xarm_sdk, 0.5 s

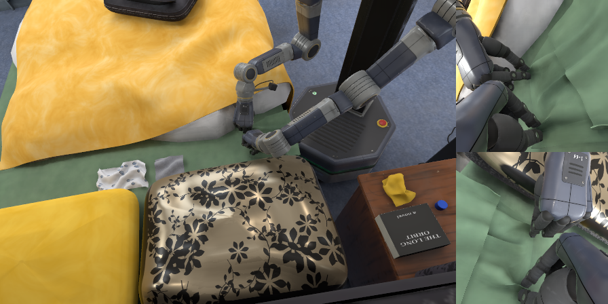R 442 -228 15, 0 -1 -100, 87 48 -1, 0, tips 15 29 124, 19 42 123, 6 45 63, -10 43 56, -22 42 51. L 510 -161 16, 23 -17 -96, 57 82 0, 0, tips 14 -40 125, 18 -54 126, 6 -44 64, -10 -41 57, -21 -40 52. Camera 955 196 1013, -33 -38 -86, -60 79 -12
right.set_servo_cartesian([441.7, -228.0, 14.9, -179.7, 0.3, 119.0])
right.set_gripper_position(2)
right.move_thumb(14.7, 28.6, 124.3)
right.move_index(18.6, 42.5, 122.6)
right.move_middle(6.3, 45.0, 62.9)
right.move_ring(-10.0, 42.9, 55.9)
right.move_little(-21.9, 41.6, 50.7)
left.set_servo_cartesian([509.7, -161.2, 15.7, -179.7, 16.4, 145.0])
left.set_gripper_position(0)
left.move_thumb(13.9, -39.7, 125.3)
left.move_index(17.8, -53.8, 126.3)
left.move_middle(6.2, -44.1, 63.8)
left.move_ring(-9.9, -40.9, 57.3)
left.move_little(-21.4, -40.4, 52.0)

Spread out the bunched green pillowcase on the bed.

right.set_servo_cartesian([436.6, -222.0, 30.4, -180.9, 3.3, 119.0])
right.set_gripper_position(0)
right.move_thumb(16.9, 47.6, 119.1)
right.move_index(20.2, 30.2, 116.5)
right.move_middle(6.3, 45.1, 62.9)
right.move_ring(-10.2, 43.2, 55.8)
right.move_little(-21.4, 41.3, 50.9)
left.set_servo_cartesian([503.5, -154.2, 29.8, -179.4, 19.1, 145.0])
left.move_thumb(16.2, -58.2, 118.3)
left.move_index(19.3, -35.0, 119.0)
left.move_middle(6.2, -43.9, 63.7)
left.move_ring(-9.9, -42.4, 55.8)
left.move_little(-21.5, -41.6, 50.8)
